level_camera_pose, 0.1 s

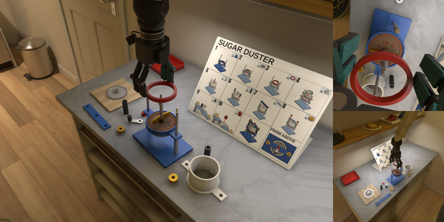R -36 448 643, 0 100 0, 77 0 64, 88. Base. Camera 680, 0 65 76, 100 0 0
R491612411500600500577500564088 B500500500

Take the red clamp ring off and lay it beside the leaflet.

R494611410500600500579500561086
